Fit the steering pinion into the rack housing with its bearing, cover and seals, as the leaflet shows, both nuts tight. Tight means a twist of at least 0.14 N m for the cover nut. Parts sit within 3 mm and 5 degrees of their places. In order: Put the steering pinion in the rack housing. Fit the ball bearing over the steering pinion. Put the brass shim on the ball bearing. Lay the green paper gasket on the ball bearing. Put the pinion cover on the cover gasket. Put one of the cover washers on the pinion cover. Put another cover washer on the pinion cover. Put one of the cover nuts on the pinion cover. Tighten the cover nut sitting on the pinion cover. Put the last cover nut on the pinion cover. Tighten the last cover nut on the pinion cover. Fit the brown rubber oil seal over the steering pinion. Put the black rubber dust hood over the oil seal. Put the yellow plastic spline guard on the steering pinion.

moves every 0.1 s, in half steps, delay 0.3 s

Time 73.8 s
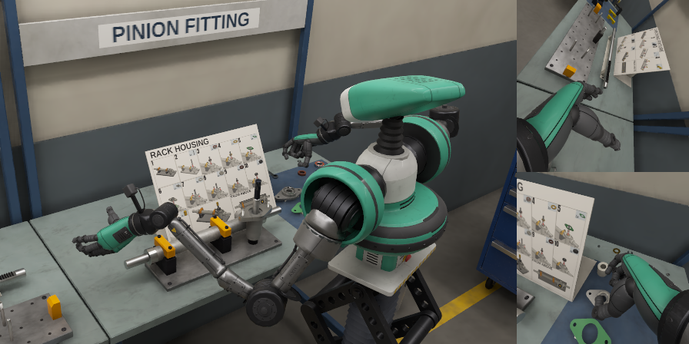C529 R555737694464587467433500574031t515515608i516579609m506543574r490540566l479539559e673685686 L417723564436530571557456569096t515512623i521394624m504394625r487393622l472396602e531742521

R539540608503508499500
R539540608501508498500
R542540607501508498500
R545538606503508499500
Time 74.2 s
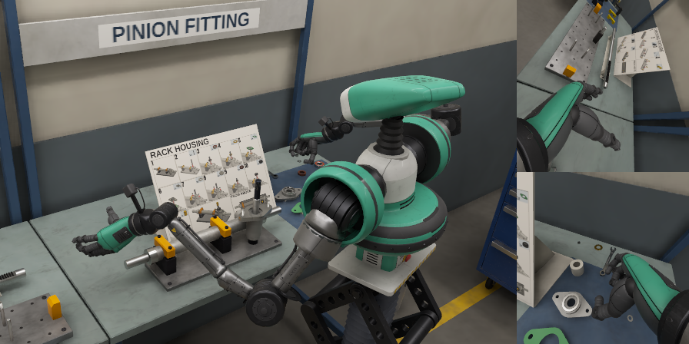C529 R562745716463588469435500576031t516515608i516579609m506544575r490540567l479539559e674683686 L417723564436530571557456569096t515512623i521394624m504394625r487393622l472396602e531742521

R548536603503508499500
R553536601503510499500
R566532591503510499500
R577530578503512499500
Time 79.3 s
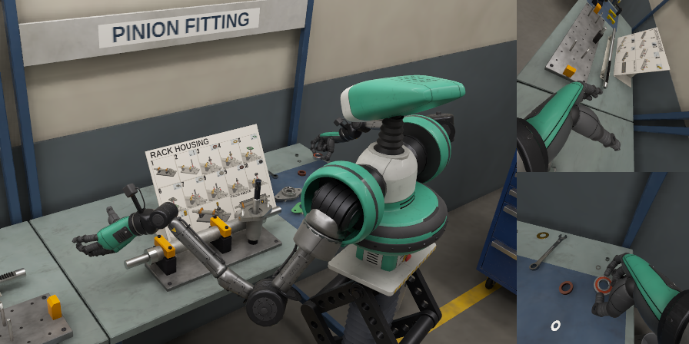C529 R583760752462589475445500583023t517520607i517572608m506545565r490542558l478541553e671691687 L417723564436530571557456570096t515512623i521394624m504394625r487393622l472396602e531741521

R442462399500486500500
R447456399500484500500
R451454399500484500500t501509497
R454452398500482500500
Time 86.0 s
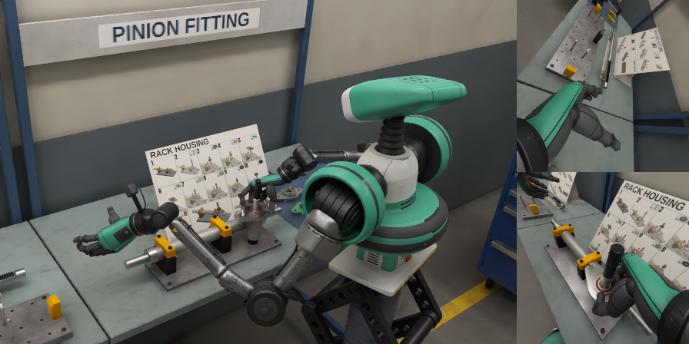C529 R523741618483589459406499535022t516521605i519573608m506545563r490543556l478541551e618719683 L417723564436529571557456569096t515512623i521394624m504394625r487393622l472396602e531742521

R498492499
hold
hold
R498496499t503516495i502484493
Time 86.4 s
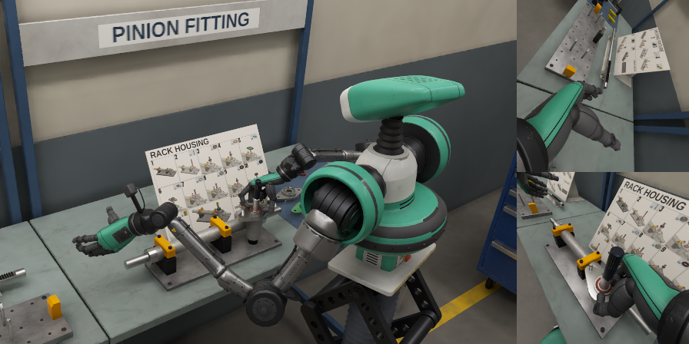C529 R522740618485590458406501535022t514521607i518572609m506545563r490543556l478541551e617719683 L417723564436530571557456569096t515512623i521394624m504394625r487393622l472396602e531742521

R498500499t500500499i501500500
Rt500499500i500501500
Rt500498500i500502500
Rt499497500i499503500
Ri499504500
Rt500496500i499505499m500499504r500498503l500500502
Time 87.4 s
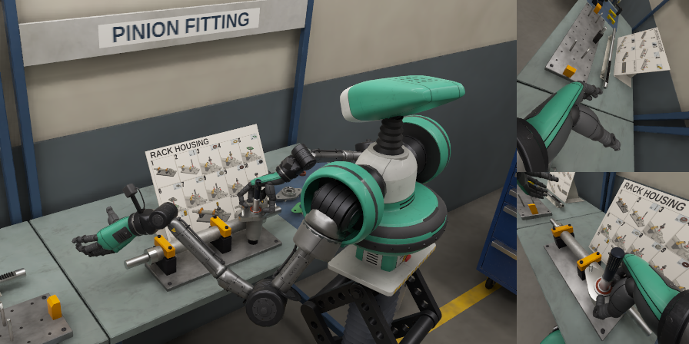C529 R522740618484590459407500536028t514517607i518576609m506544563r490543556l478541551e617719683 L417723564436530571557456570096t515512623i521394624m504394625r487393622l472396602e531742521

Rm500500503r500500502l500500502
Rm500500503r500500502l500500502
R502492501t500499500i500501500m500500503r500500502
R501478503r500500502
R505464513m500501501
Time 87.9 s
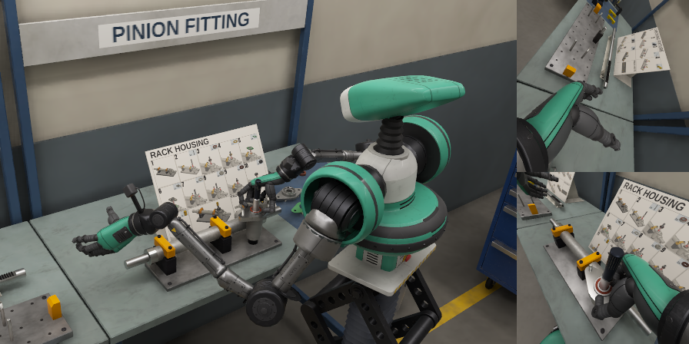C529 R522740618484590459407500536029t516516607i516577608m506543573r490540563l478540557e617719683 L417723564436530571557456569096t515512623i521394624m504394625r487393622l472396602e531742521

R512454532m500500499e512470523
R521454556e534462531
R526460578500502500500
R531468593500512500500
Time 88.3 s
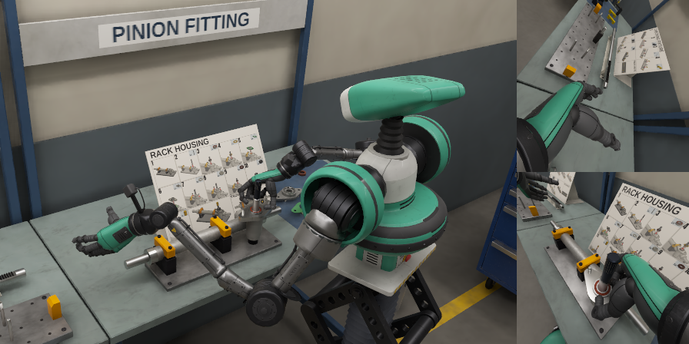C529 R522736619484590458407500536031t516515607i516578608m506543576r490540566l478540559e617717684 L417723564436530571557456569096t515512623i521394624m504394625r487393622l472396602e531742521

R532476604501522498500
R531478611501530498500
R530478614501534498500
R530478614501534498500
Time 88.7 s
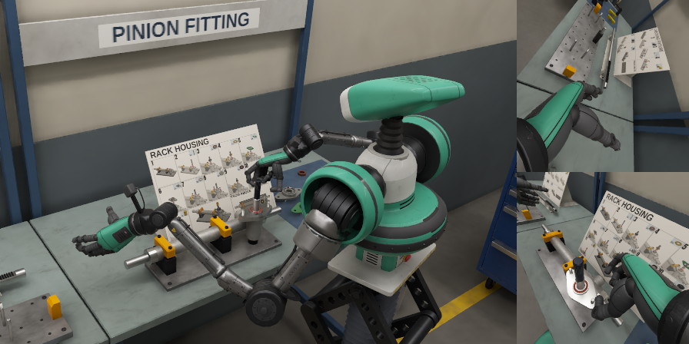C529 R527728634482590459408500539031t516515607i516578608m506543574r490540566l478540559e627710690 L417723564436530571557456569096t515512623i521394624m504394625r487393622l472396602e531742521

R530478614501534498500e565456507
R528480613501534498500
R524482616501534498500
R518492616501536498500
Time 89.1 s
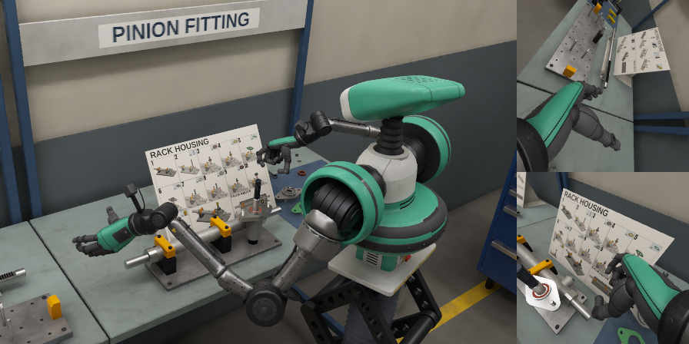C529 R534724656475590464419500558031t516515607i516578608m506543574r490540566l478540559e642703693 L417723564436530571557456569096t515512623i521394624m504394625r487393622l472396602e531742521

R510502619503538499500
R500516616503538499500
R490526614501534498500
R480538607500528500500
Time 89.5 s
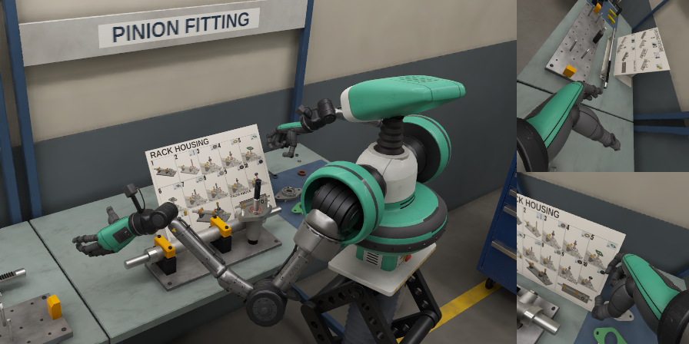C529 R539720680468590471435501576031t516515607i516578608m506543574r490540566l478540559e653696693 L417723564436530571557456569096t515512623i521394624m504394625r487393622l472396602e531741521

R471548603502522501500
R462560595503518499500
R452568586503516499500e443530501
R446574576502516501500
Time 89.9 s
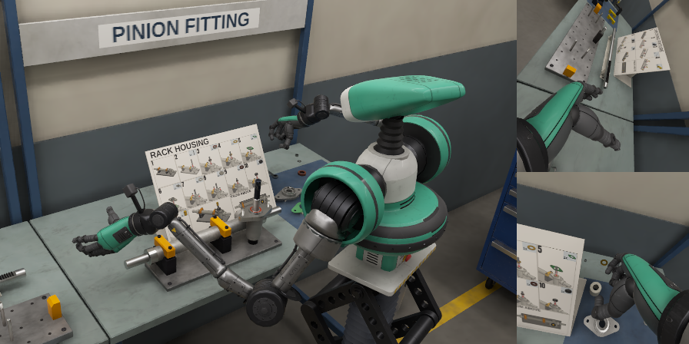C529 R538725703463591480454501589031t516515607i516578608m506543574r490540566l478540559e652698693 L417723564436530571557456570096t515512623i521394624m504394625r487393622l472396602e531741521

R443578573502516501500
R441580568502516501500l501499501
R441580568502516501500
R442582566502514501500
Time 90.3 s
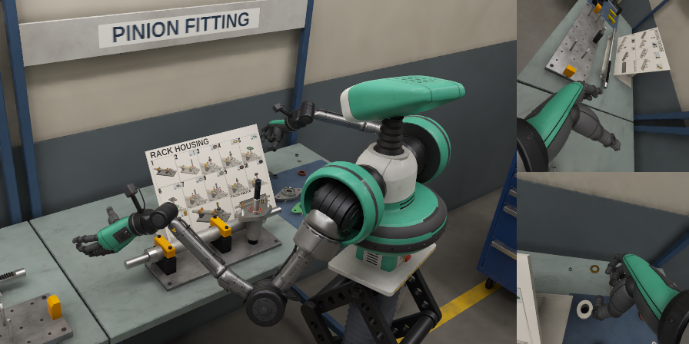C529 R529738722461591485465501594031t516515607i516578608m506543574r490540566l478540559e641704693 L417724564436530571557456570096t515512623i521394624m504394625r487393622l472396602e531742521

R443584564502516501500
R454578549503512499500
R470566528
R486544511
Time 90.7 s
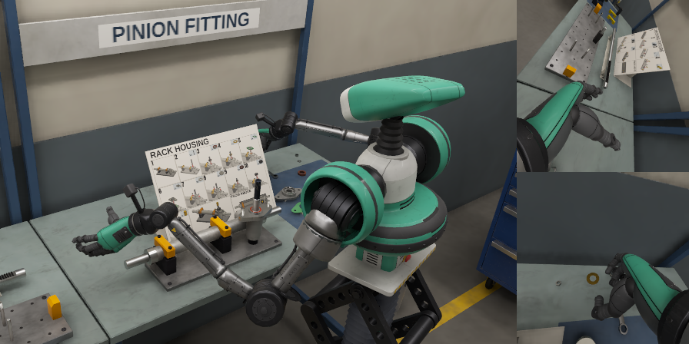C529 R518754737460591488475501597031t516515607i516578608m506543574r490540566l479539560e625710689 L417723564436530571557456570096t515512623i521394624m504394625r487393622l472396602e531742521

R496520500
R499504497
R499500497502502501500
R498500499
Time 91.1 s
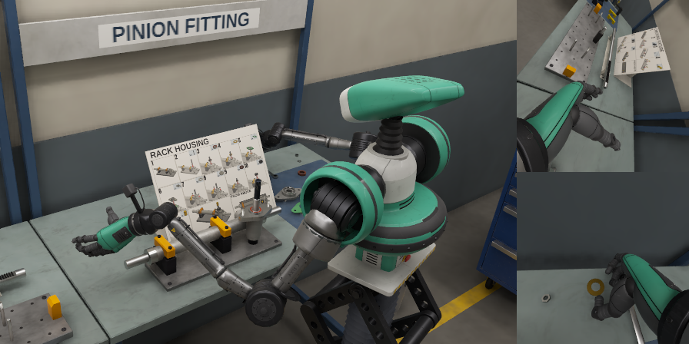C529 R512768744460591491480501598031t516515607i516578608m506543574r490540566l479539560e612713685 L416723564436530571557456570096t515512623i521394624m504394625r487393622l472396602e531742521

hold
hold
hold
R500498500
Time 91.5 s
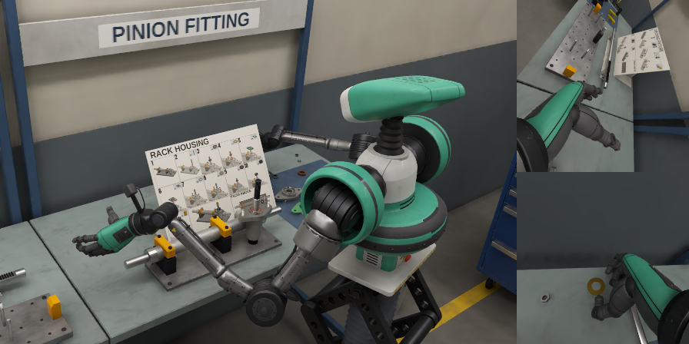C529 R512769744460591492481500598031t516515607i516578608m506543574r490540566l479539560e612713684 L417723564436530571557456570096t515512623i521394624m504394625r487393622l472396602e531742521

R500496500
hold
R500498500
hold
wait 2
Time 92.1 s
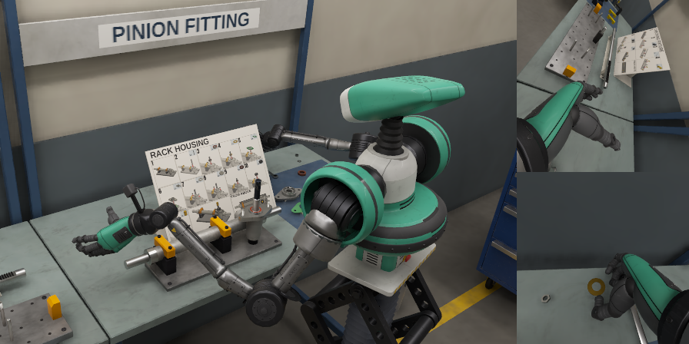C529 R512768744460591492481500598031t516515607i516578608m506543574r490540566l479539560e612713684 L417723564436530571557456569096t515512623i521394624m504394625r487393622l472396602e531742521

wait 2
R488510497
R479522493
R481526494
R492522499
R500514500
hold
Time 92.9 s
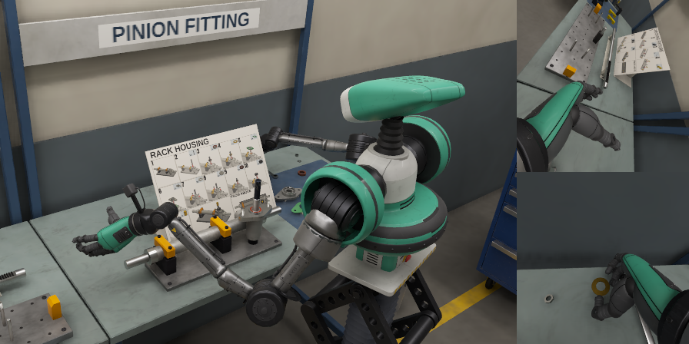C529 R509771743460591492481500598031t516515607i516578608m506543574r490540566l479539560e609714683 L417723564436530571557456570096t515512623i521394624m504394625r487393622l472396602e531742521

hold
Rt499500500
hold
hold
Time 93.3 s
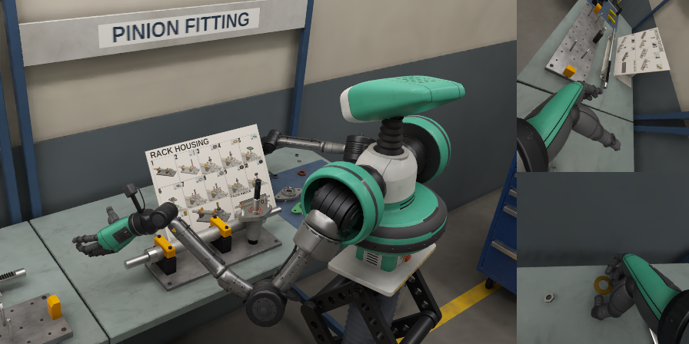C529 R509773743460591492481500598030t517516607i516578608m506543574r490540566l479539560e607714682 L417723564436530571557456569096t515512623i521394624m504394625r487393622l472396602e531742521

R500504500
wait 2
Rt499502499i500497500
Rt500505499i500495500
hold
Rt500505500i500495500
Ri500495500
hold
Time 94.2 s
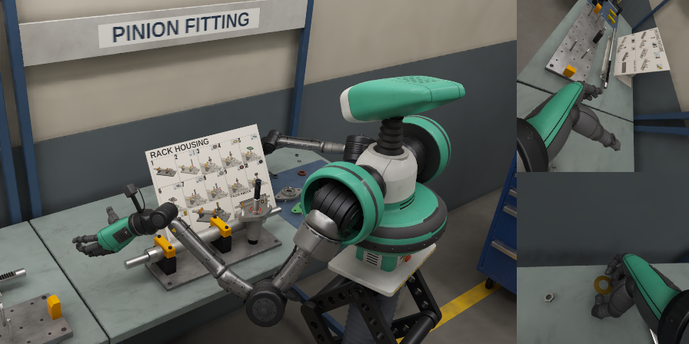C529 R509773743460591492481500598026t516518606i516575607m506543574r490540566l479539560e607714682 L417723564436530571557456569096t515512623i521394624m504394625r487393622l472396602e531742521

Rt500499500i500500501
Rt499500499i500498499m500500499r500500499l500501499
Rt500502499i501496498m500500497r500500497l500500497
R500502500i501497499
Rt500503500i501496499m500500497r500500497l501500497
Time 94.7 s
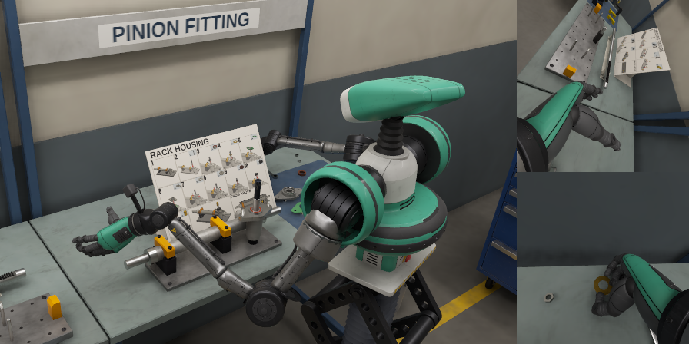C529 R509773743460591492481500598022t517521606i517572608m506543574r490540566l479539560e607714682 L417723564436530571557456569096t515512623i521394624m504394625r487393622l472396602e531742521

Ri500495499m500500497r500500497l501501497
Rm500500497r500500497
Rm500500497r500500497l500500498
R500500500m500500497r500500497l500500498
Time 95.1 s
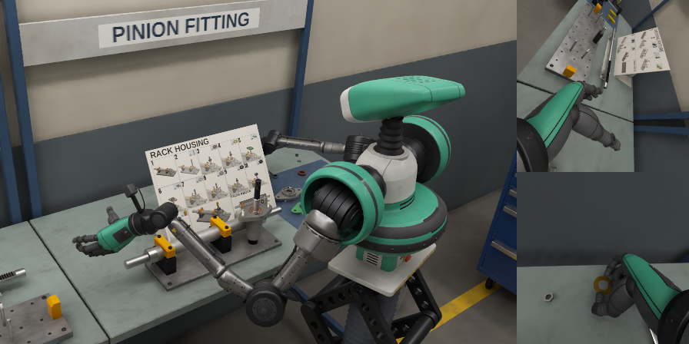C529 R509774743460591492481500598021t517521606i517572607m506543571r490540563l479539557e607714682 L417723564436530571557456569096t515512623i521394624m504394625r487393622l472396602e531742521

R500494500
R500488500m500500497r500501498l500501499
R500482500t499501499i500497499m500501499r500502500e505488509
R500470500m500501500l500501501
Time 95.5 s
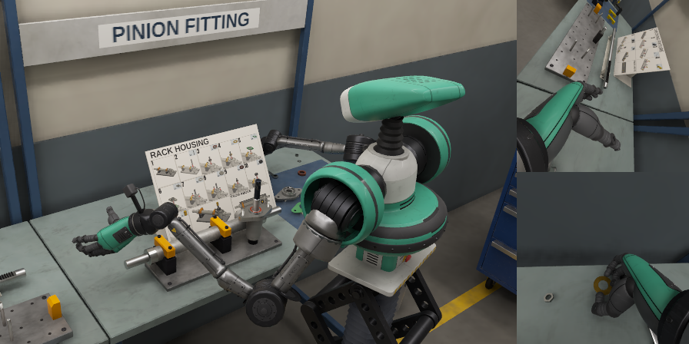C529 R509773743460591492481500598021t517521607i517571608m506543568r490540560l479540554e607714682 L417723564436530571557456569096t515512623i521394624m504394625r487393622l472396602e531742521

R503450497m500500502r500501501l500500501
R510430487500496500500l500500501
R526412472500492500500
R539404458500486500500
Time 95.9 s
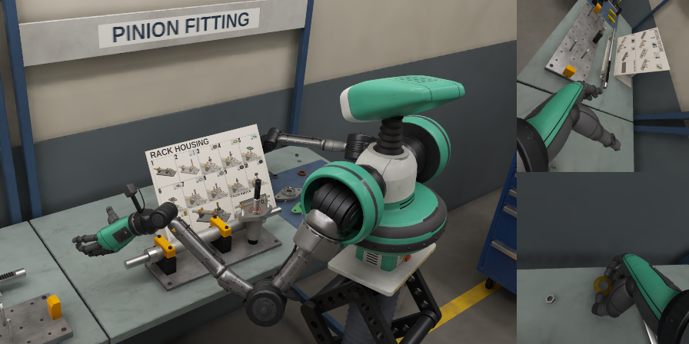C529 R509770743460591492481500598022t517521607i517571608m506544566r490541559l479541553e608712683 L417723564436530571557456569096t515512623i521394624m504394625r487393622l472396602e531741521

R547402449498484499500
R549404445498484499500t500502499e575470527
R550404443498484499500t500503499i501496499
R549406441498482499500m500500499l500500499
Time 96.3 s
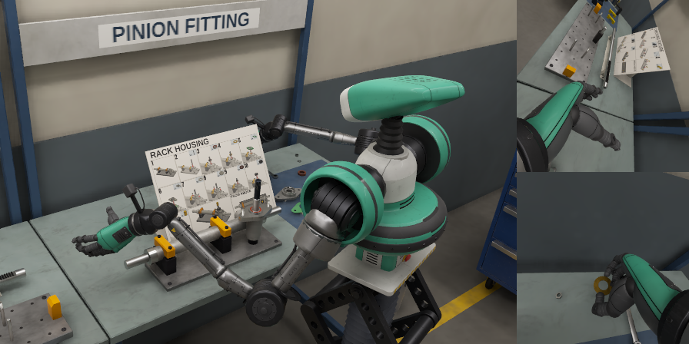C529 R513754738460591491477499597022t517521607i517571608m506544567r490542559l478541554e619710688 L416723564436530571557456569096t515512623i521394624m504394625r487393622l472396602e531742521

R547406435498482499500m500501498r499500499
R544412428498482499500
R539418419498482499500r500501498l500501499
R533428412498478499500m500500499
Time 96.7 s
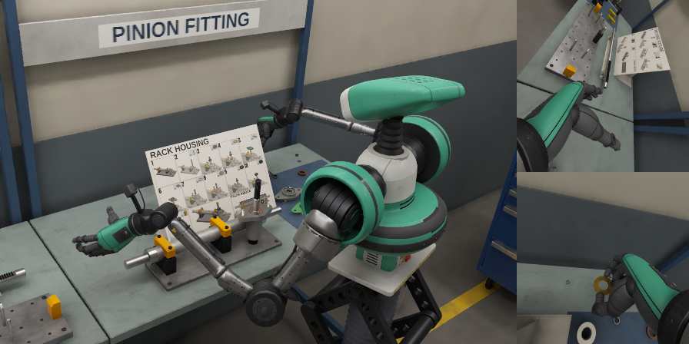C529 R523735727461591487466499594021t517521607i517571608m506544567r490542559l478541554e633704693 L417723564436530571557456569096t515512623i521394624m504394625r487393622l472396602e531742521

R526436402498474499500
R519448394499470497500e514478504
R511456389499466497500
R504466383498462499500
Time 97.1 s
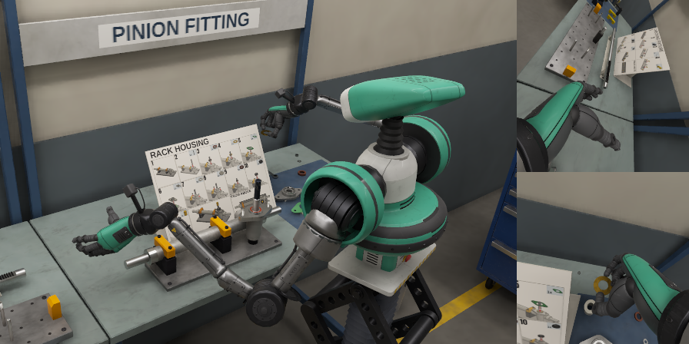C529 R530718711463591482455499589022t517521607i517571608m506545565r490542558l478541553e642699694 L417723564436530571557456569096t515512623i521394624m504394625r487393622l472396602e531742521

R499476381498462499500
R495486379500464500500
R491492380500466500500t500502499
R489496379498466499500t500503499
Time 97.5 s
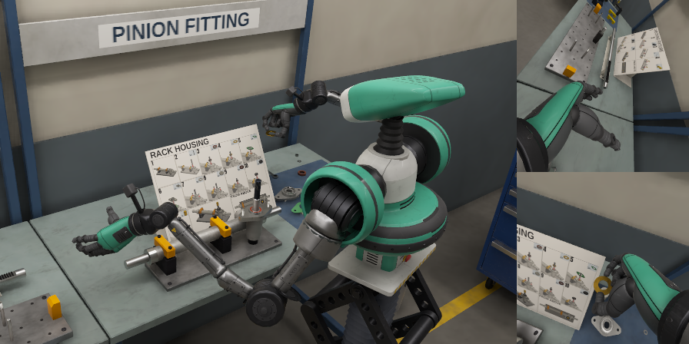C529 R533710689468591474437500577022t517521607i517571608m506544565r490543557l478542552e644696695 L417723564436530571557456569096t515512623i521394624m504394625r487393622l472396602e531742521

R488496381498468499500
R488496381498468499500e439508494
R488496381500468500500t500502499e433506492
R486500384500470500500t500503499
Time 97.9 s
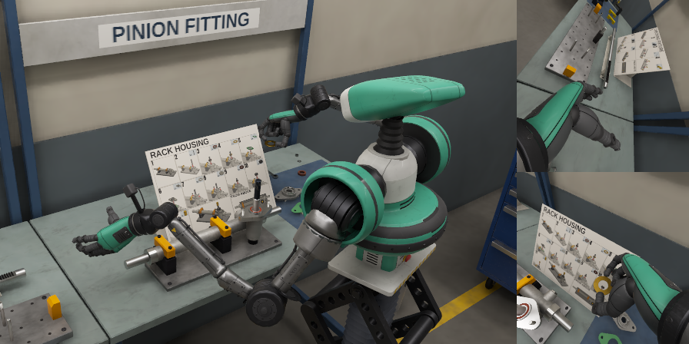C529 R532708667474592469422499563022t517521607i517571608m506544565r490543557l478542552e636698695 L417723564436530571557456570096t515512623i521394624m504394625r487393622l472396602e531742521

R483508391500478500500t500501499i500497499m500500501r500499501l501499501
R482514409497486501500m500500502
R481516430r500499502l501499502
R487514457m500499502
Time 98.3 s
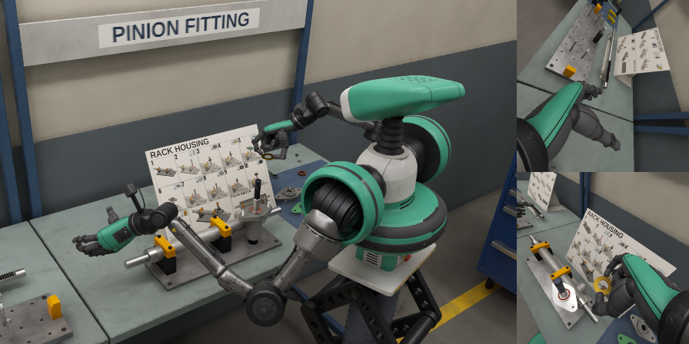C529 R529707643482592464410500544022t517521607i517571608m506544565r490543557l478542552e623700693 L417723564436530571557456570096t515512623i521394624m504394625r487393622l472396602e531742521

R493506481500500500500
hold
hold
hold
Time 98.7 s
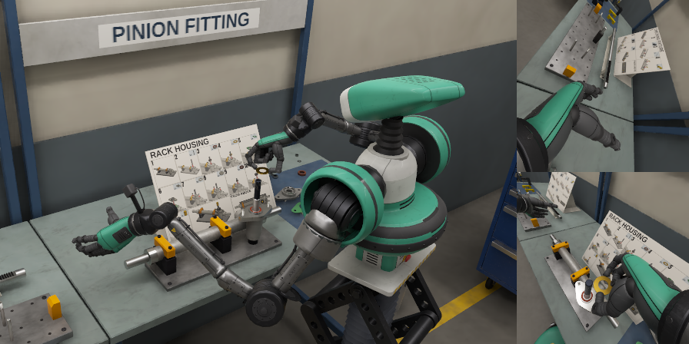C529 R525710625486591462407500536022t517521607i517571608m506544567r490541559l479540554e611703689 L416723564436530571557456570096t515512623i521394624m504394625r487393622l472396602e531742521

hold
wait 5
R497502488
R493504477
R490506469
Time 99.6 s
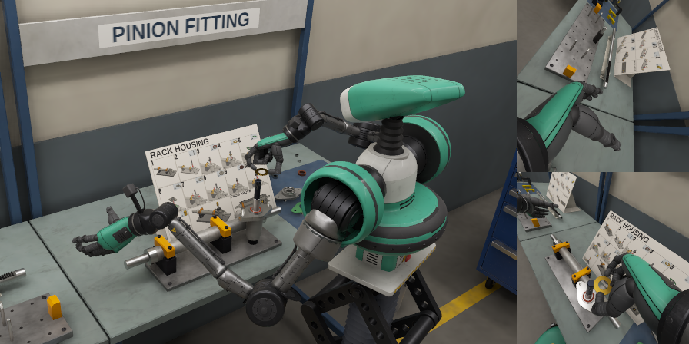C529 R525710625486591462407500536021t517521607i517571608m506543567r490541560l479540554e611703689 L417723564436530571557456569096t515512623i521394624m504394625r487393622l472396602e531742521

R489506471
R493508481
R499510493
R500518500
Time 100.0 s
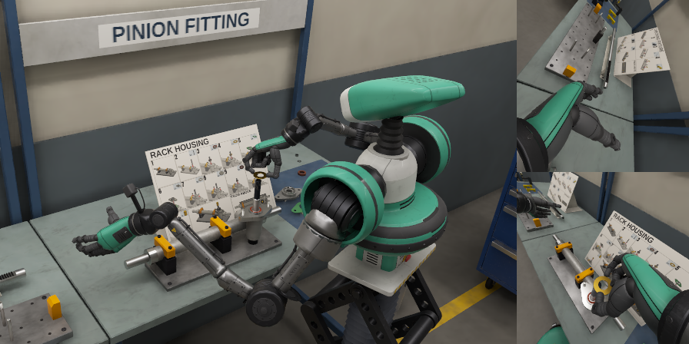C529 R523712620486591462407500535021t517521607i517571608m506543567r490541560l479540554e608703687 L417723564436530571557456570096t515512623i521394624m504394625r487393622l472396602e531742521

R502526501499500502500
R500544500
R500558500
R500568500e524524500
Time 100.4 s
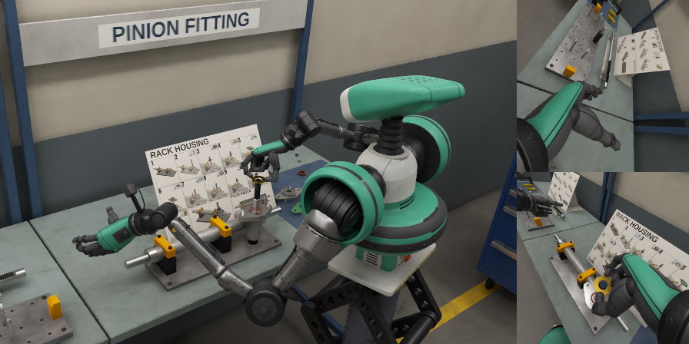C529 R522714619486591462407500536021t517521607i517571608m506543567r490541560l479540554e606705686 L417723564436530571557456569096t515512623i521394624m504394625r487393622l472396602e531742521

R500570500e525522498
R501568498
R502564501
R502552501
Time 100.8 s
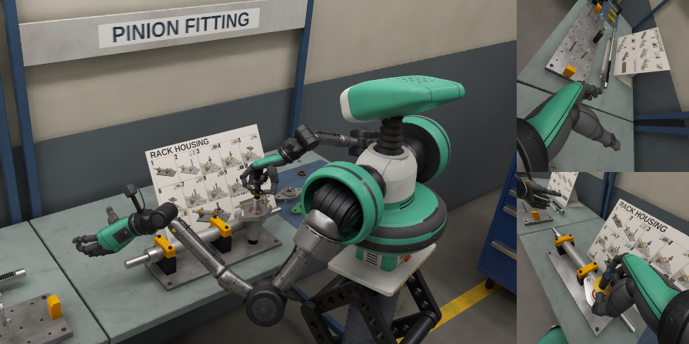C529 R522726619485591462406500535021t517521607i517571608m506543567r490541560l479540554e610709686 L417723564436530571557456569096t515512623i521394624m504394625r487393622l472396602e531742521

R500534500
R500514500
hold
R501500498
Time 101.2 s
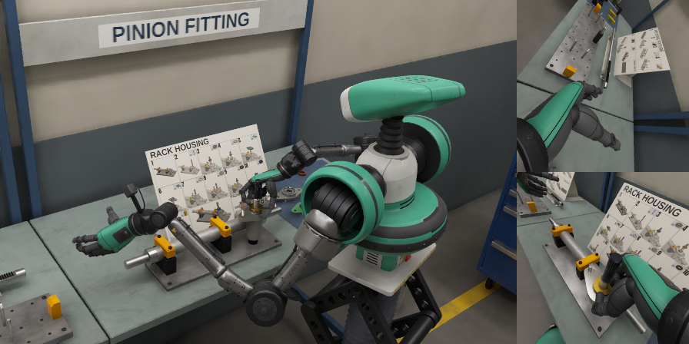C529 R523738619485591462406500535021t517521607i517571608m506543567r490541560l479540554e615714685 L417723564436530571557456569096t515512623i521394624m504394625r487393622l472396602e531742521

hold
hold
hold
R500502500
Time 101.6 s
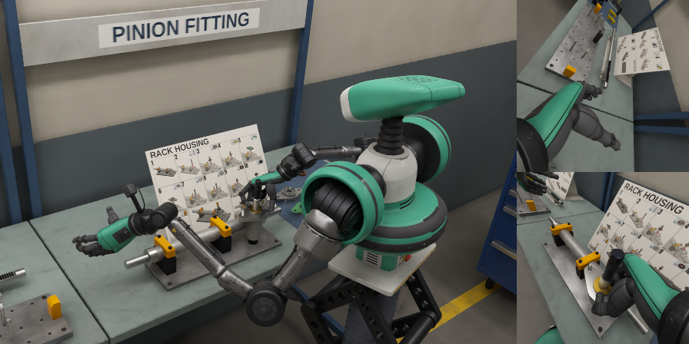C529 R523740619485591462406500535021t517521607i517571608m506543567r490541560l479540554e615715685 L417723564436530571557456569096t515512623i521394624m504394625r487393622l472396602e531742521

R500504500
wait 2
Ri500498500
Rt500500501i500500501
Rt500499500i500501500
Rt500498500i500502500
Rt500497500i500503500
Rt499496500i499504500
Rt500498500i499505501
Ri499505501
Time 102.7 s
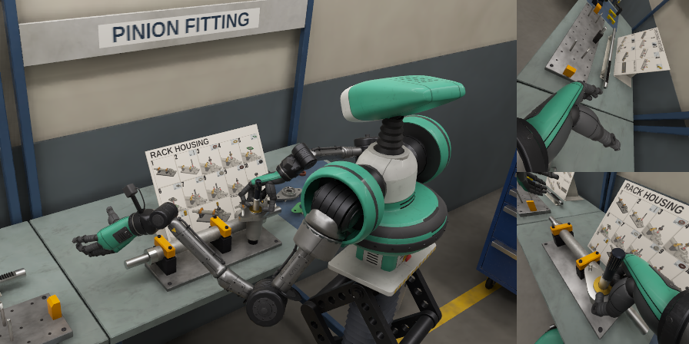C529 R522740619485591462406499535022t517520607i517572607m506543567r490541560l479540554e615715684 L417723564436530571557456569096t515512623i521394624m504394625r487393622l472396602e531742521

Ri499504501m500500501r500500501l500500501
Rt499500500i500501500m500500504r500500502l500499502
Rm500500505r500500503l500499504
Ri500499500m500500505r499500503
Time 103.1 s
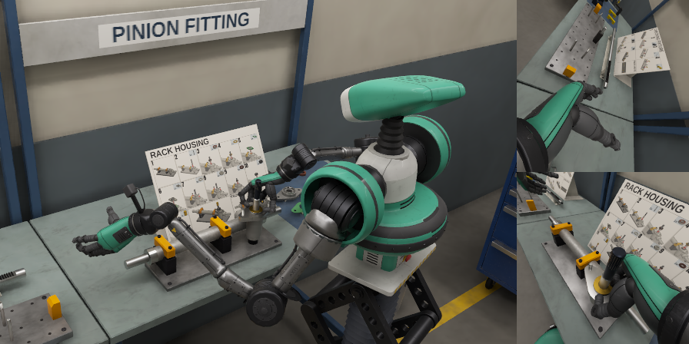C529 R523740619485591462407500535028t517517607i516576608m506543567r490541560l479540554e615715684 L417723564436530571557456569096t515512623i521394624m504394625r487393622l472396602e531742521

Rl500500502
Rr500500502l500500502
Rm500500501
R500498500t499498501i499503501
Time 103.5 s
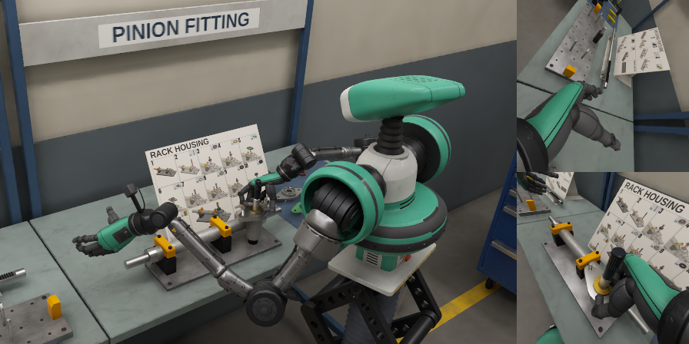C529 R522740619485591462407500535028t516517607i516577608m506543573r490541563l479539558e615715684 L417723564436530571557456569096t515512623i521394624m504394625r487393622l472396602e531742521

R501486503t499492509i499508509r500499501
R504472506t499489514i499513517
R508458521t501484516i500516515r500499501
R516454538t501483510i500515508
R527462562t502483503i500512501
R539478579500502500500t499489499i500509498e577466533
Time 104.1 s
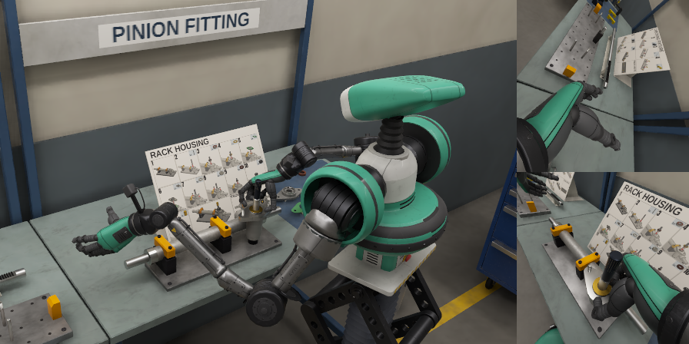C529 R523738619485591462406500535039t516510615i515585618m506543574r490541565l478539560e615714685 L417723564436530571557456569096t515512623i521394624m504394625r487393622l472396602e531742521

R555506588498508499500e603468529
R563526585498512499500e616470519
R560534571500512500500
R546526554500510500500
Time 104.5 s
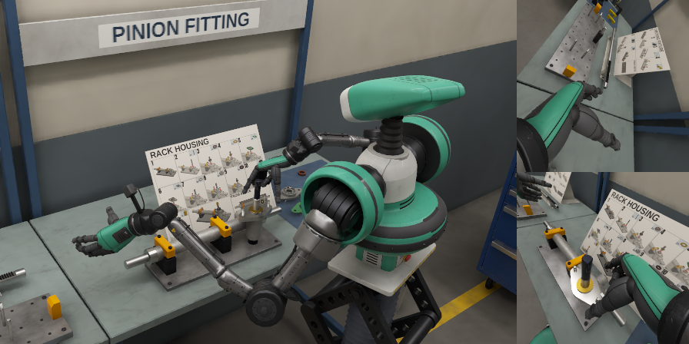C529 R528730630485591462407500536068t517490624i515603625m506543574r490540566l478539560e625709690 L416723564436530571557456569096t515512623i521394624m504394625r487393622l472396602e531742521

R526516529t500499500
R508506510
hold
hold
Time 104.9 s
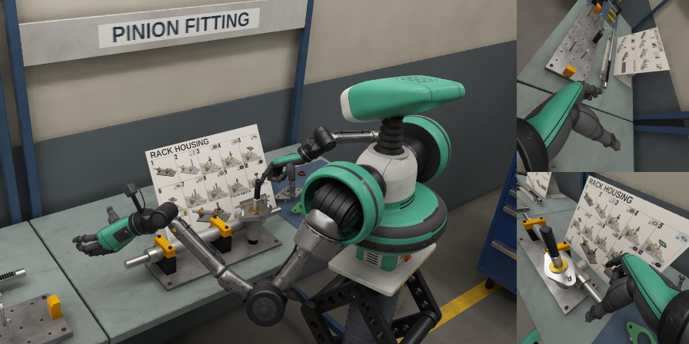C529 R539736645482591463410499543071t515488623i515606623m506543574r490540566l478539560e646703692 L417723564436530571557456569096t515512623i521394624m504394625r487393622l472396602e531742521

R500500500
hold
hold
R502502501
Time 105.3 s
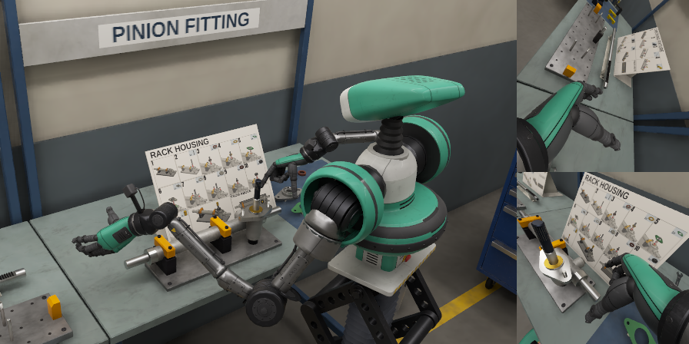C529 R540736646482591463410500544072t515488623i515606623m506543574r490540566l478539560e648702692 L417723564436530571557456569096t515512623i521394624m504394625r487393622l472396602e531742521

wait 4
R500494500 L500494500e503502517
R500480500e500506489 L501480498e508498554
R500462500e502504481 L501460498e514484585
R502450501e502496477 L502448501e515466594
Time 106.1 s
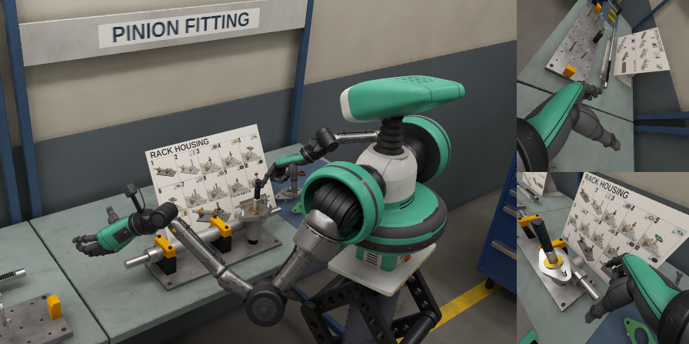C529 R541737646482591463410500544072t515488623i515606623m506543574r490540566l478539560e648702692 L417723564436530571557456569096t515512623i521394624m504394625r487393622l472396602e531742521

R500448500e501488478 L502448501e513454589
R501456498e501490478 L500458500e512450580
R500468500e504492477 L497472501e515450573
Re503506479 Le513466563
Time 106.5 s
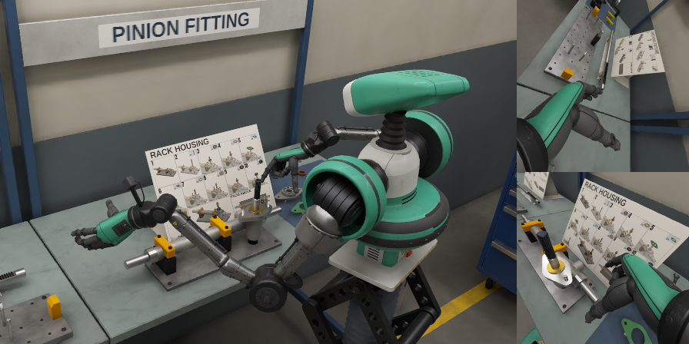C529 R541730646482591463410500544072t515488623i515606623m506543574r490540566l478539560e648702689 L417716564436529571557456569096t515512623i521394624m504394625r487393622l472396602e533739535

hold
hold
R498498499
hold
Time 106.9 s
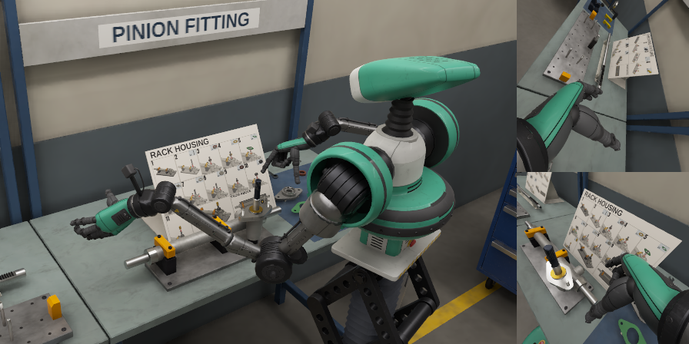C529 R541723646482591463410500544072t515488623i515606623m506543574r490540566l478539560e649701685 L417709564436529571557456569096t515512623i521394624m504394625r487393622l472396602e535729549

hold
hold
R515514516500504500500
R531532534500506500500
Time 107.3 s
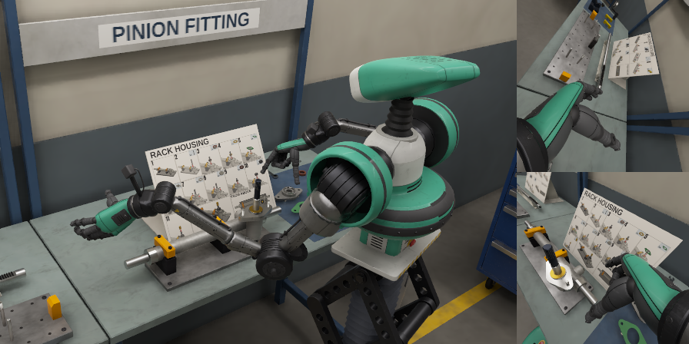C529 R540724646482591463410500544072t515488623i515606623m506543574r490540566l478539560e649702684 L416710564436530571557456569096t515512623i521394624m504394625r487393622l472396602e535729551

R550550555500510500500
R559560568500512500500
R565568575500514500500
R565570575500514500500
